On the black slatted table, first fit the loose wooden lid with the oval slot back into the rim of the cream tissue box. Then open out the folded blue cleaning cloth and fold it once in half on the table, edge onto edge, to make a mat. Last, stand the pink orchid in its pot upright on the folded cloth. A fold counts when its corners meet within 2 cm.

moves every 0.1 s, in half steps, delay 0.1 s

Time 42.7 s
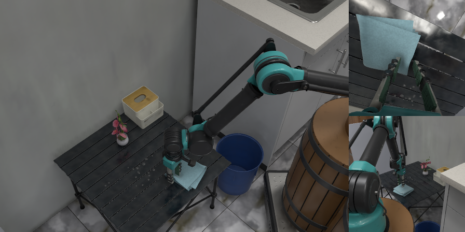C549 R500858478501600502442502419036

R500498500
hold
hold
hold
R503496504500500500491
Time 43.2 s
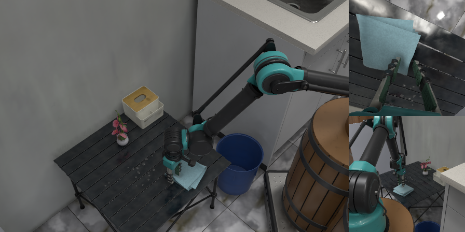C549 R499858478501600501442502419036

R505494507500500500482
R509494509
R507496508499500502475
R507498508
R507498508500500500493
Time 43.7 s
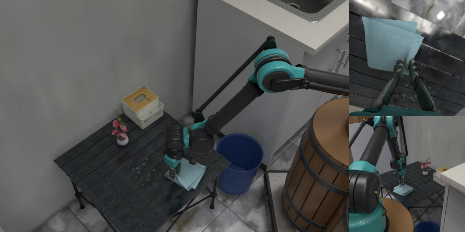C549 R501858480501600501442501419012

R506498505500500500494
R504498505500500500495
R503498504500500500495
R502498501500500500495
R502498501
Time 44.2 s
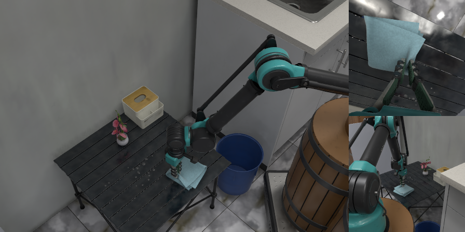C549 R502858481501600501442501419009

hold
hold
hold
hold
R504482505
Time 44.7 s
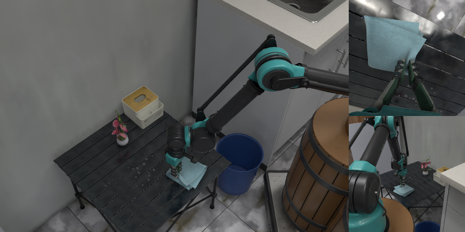C549 R502858481501600501442501418009

R507468508
R509464509499500502500
R507468508
R504478505
hold
